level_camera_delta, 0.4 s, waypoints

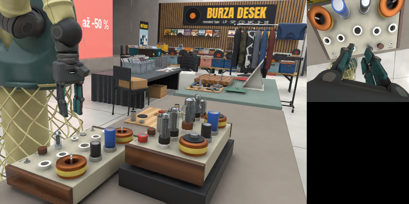R -252 220 733, 0 100 0, -79 0 -61, 32. Base. Camera 409, 1 25 97, 100 -4 0

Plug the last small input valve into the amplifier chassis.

R599508615500488501501 B500500500
